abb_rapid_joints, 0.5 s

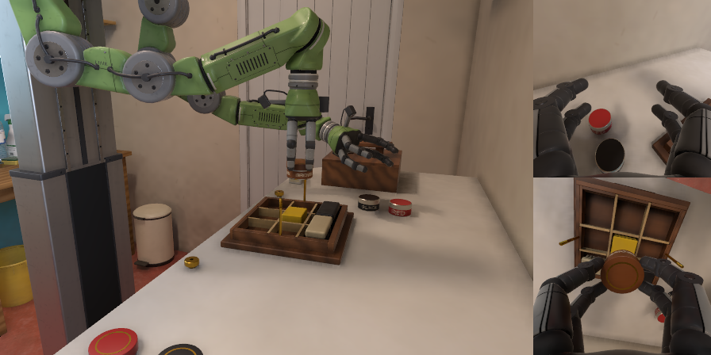R joints -23 13 54 44 120 148 37, 546 -1 162, -1 0 -100, -28 96 0, 43, tips 19 -29 146, 18 30 146, -18 29 147, -18 -29 146. L joints 16 -13 62 35 88 -54 22, 687 189 141, 83 -49 -28, -51 -86 0, 86, tips 18 51 147, 18 -51 147, -18 -51 146, -18 50 147. Torso joints 841. Base. Camera 763 -740 333, -36 90 -26, 93 37 0
T_ROB_R: MoveAbsJ [-22.9,13.3,54.5,44.4,120.3,147.6,37.0], vmax, fine, tool0;
T_ROB_R: g_MoveTo 43.4;
T_ROB_R: Set_thumb [19.1,-29.3,146.1];
T_ROB_R: Set_index [18.4,30.1,146.3];
T_ROB_R: Set_middle [-18.4,29.1,146.5];
T_ROB_R: Set_ring [-18.4,-28.5,146.2];
T_ROB_L: MoveAbsJ [15.9,-13.2,62.0,35.3,87.8,-54.1,21.6], vmax, fine, tool0;
T_ROB_L: g_MoveTo 86.1;
T_ROB_L: Set_thumb [18.1,51.1,146.9];
T_ROB_L: Set_index [18.4,-51.0,146.7];
T_ROB_L: Set_middle [-18.4,-51.0,146.4];
T_ROB_L: Set_ring [-18.4,50.4,146.6];
Set_torso [841.2];
Set_base [0.0,0.0,0.0];

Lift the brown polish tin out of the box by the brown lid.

T_ROB_R: MoveAbsJ [-18.6,32.2,39.8,34.9,128.8,136.1,27.9], vmax, fine, tool0;
T_ROB_R: g_MoveTo 28.5;
T_ROB_R: Set_thumb [18.6,-19.7,143.7];
T_ROB_R: Set_index [18.4,15.3,143.1];
T_ROB_R: Set_middle [-18.4,14.2,142.8];
T_ROB_R: Set_ring [-18.4,-13.9,142.6];
T_ROB_L: MoveAbsJ [13.9,-18.7,64.3,39.5,91.0,-58.1,21.6], vmax, fine, tool0;
T_ROB_L: g_MoveTo 86.0;
T_ROB_L: Set_thumb [18.1,50.9,146.9];
T_ROB_L: Set_index [18.4,-50.7,146.7];
T_ROB_L: Set_middle [-18.4,-51.8,146.9];
T_ROB_L: Set_ring [-18.4,50.1,146.6];
Set_base [-0.1,0.0,0.0];
